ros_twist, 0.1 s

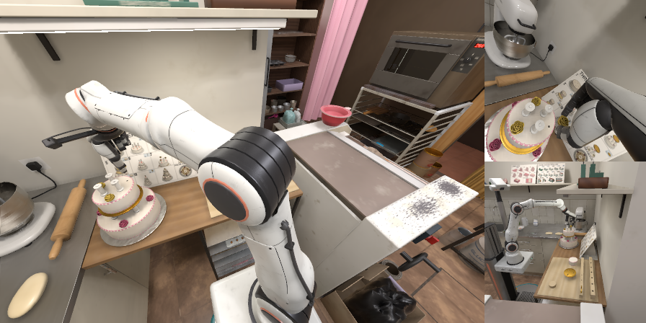R 590 401 1189, 0 0 -100, 86 52 0, 10, tips 21 44 177, 22 89 178, 9 64 89, -15 61 79, -31 59 72. Base. Camera 20 129 1599, 70 -26 -66, -35 -94 0

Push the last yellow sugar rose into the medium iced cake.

twist: {linear: {x: -0.006, y: 0.016, z: -0.049}, angular: {x: 0.00, y: 0.00, z: 0.00}}
gripper: {position: 0.000}
thumb: {thumb_x: 0.000, thumb_y: 0.000, thumb_z: 0.000}
index: {index_x: 0.000, index_y: 0.000, index_z: 0.000}
middle: {middle_x: 0.000, middle_y: 0.000, middle_z: 0.000}
ring: {ring_x: 0.000, ring_y: 0.000, ring_z: 0.000}
little: {little_x: 0.000, little_y: 0.000, little_z: 0.000}
cmd_vel: {linear: {x: 0.000, y: 0.000}, angular: {z: 0.00}}
